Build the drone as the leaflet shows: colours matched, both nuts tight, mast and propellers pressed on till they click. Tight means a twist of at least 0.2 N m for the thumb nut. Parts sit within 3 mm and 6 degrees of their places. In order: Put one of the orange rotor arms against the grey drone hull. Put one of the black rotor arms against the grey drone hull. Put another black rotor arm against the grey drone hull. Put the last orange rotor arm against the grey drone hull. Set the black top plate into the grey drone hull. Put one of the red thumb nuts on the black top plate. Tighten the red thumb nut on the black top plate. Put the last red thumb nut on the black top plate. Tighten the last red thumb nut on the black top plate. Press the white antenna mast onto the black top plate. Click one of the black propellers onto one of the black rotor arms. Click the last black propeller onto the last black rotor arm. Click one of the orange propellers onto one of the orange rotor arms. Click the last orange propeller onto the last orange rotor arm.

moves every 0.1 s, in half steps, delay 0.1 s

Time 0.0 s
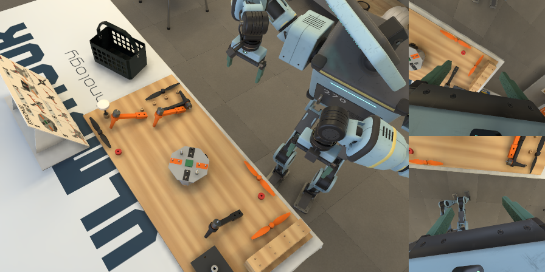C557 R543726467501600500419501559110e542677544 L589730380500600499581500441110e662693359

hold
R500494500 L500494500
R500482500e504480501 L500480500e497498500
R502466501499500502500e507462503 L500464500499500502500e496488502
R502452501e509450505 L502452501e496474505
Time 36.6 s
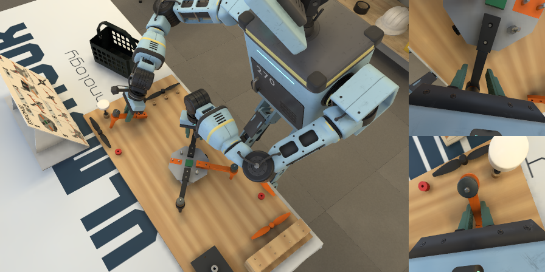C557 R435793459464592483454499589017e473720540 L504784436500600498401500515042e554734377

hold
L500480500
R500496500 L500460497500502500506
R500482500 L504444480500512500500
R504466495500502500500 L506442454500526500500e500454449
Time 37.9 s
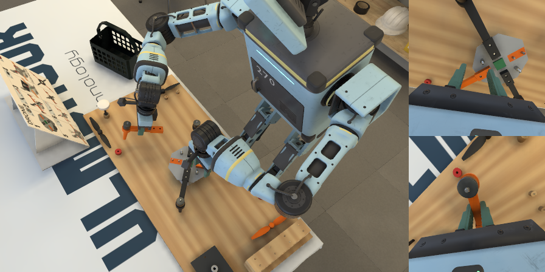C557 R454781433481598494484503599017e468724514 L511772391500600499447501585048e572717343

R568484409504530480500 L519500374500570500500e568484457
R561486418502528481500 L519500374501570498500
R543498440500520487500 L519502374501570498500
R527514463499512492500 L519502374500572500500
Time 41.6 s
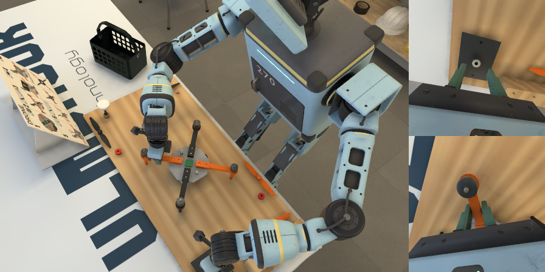C557 R473787409500600501513499599030e475732486 L523782313500600500580500560048e598711328

L496548502
L498544499
L498532499
L500516500
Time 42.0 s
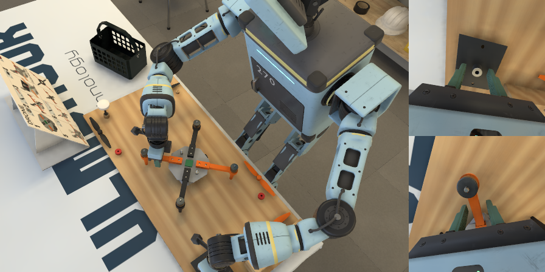C557 R473787409500600501513499599042e475732486 L522791314500600500580500560048e595715330

L500506500
L500500500
L500500500500500500460
L500500500500500500460
L500500500500500500460
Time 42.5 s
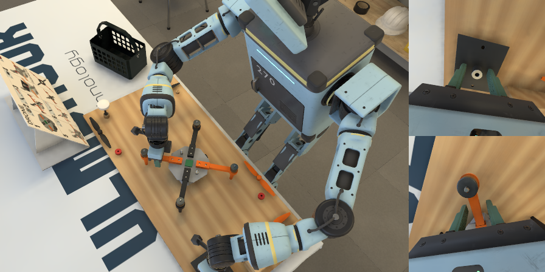C557 R473787409500600501513499599042e475732486 L522793314500600500580500560040e595716331

L500500500500500500467
hold
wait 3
R500482500 L500480500
R499462502500498500500e487480503 L499458504
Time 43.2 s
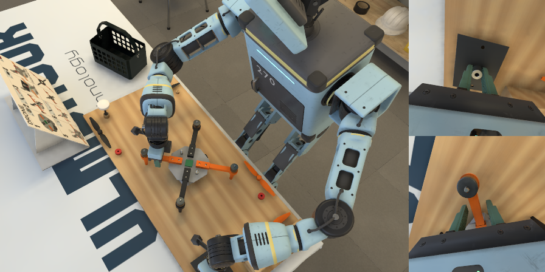C557 R473787409500600501513499599042e475732486 L522793314500600500580500560021e595716331

R493442502500490500500e480468502 L495432522
R488434506500476500506 L491418547
R474446507500450500500 L482412570e500460490
R462468513500426500500 L480418589e490462497
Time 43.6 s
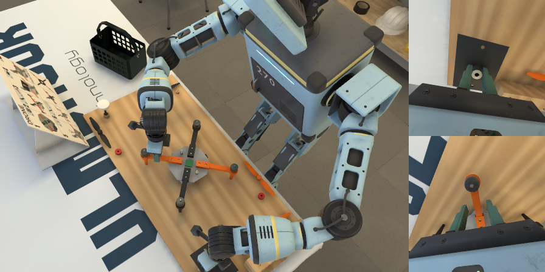C557 R471776409500600501504499600044e472726486 L521780319500600499580500560021e597711328

R456484513500414500500 L477432605
R453486514500414500500 L475446611
R455492515500414500500 L474468618
R456494513500414500500 L472480621
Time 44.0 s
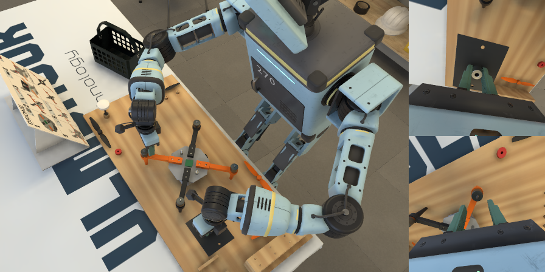C557 R462771412499600501446499584048e468719489 L516764340500600499580500560021e593705329

R456498513500412500500 L472490624
R456498513500412500500 L472498624
R453500514499414502500e491480508 L473506622
R453504514499414502500e492480507 L473510622502500501500
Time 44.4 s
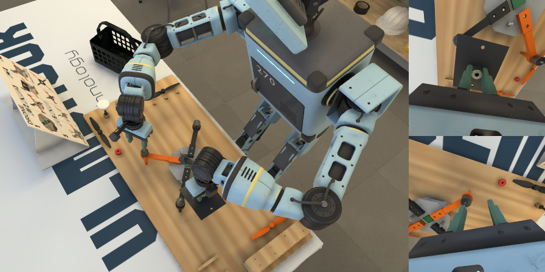C557 R452770415500600500405500533048e467716491 L510762368500600499580500560021e580706335

R456508513500414500500e495488503 L473514620
R457516512500414500500e497494500 L475518614e435512555
R459526513499414502500 L482526586e451512548
R457530512499414502500 L487524554
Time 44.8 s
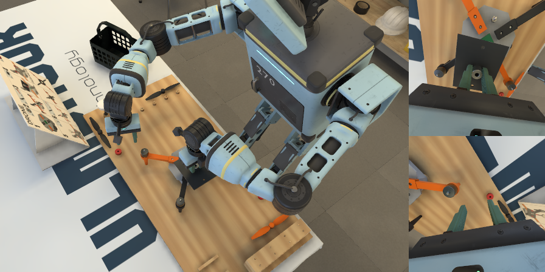C557 R442772418500600500405500468048e465713491 L504765394500600499580500560021e565710346

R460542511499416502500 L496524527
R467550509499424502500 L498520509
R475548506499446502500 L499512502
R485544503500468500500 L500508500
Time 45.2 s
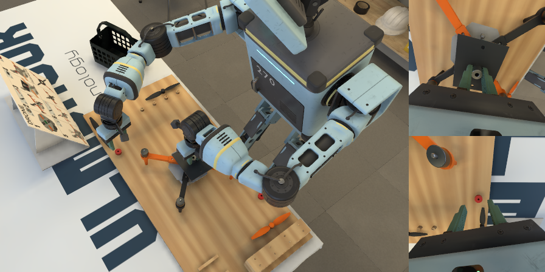C557 R433781420500600500442500419048e466714490 L502770402500600500580500560021e561712351

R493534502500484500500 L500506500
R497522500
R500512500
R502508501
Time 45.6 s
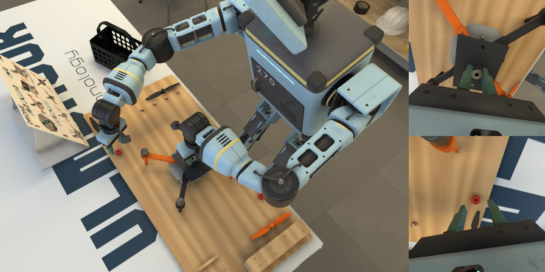C557 R431788421501600500455500411048e468717487 L502772402500600500580500560021e561713351

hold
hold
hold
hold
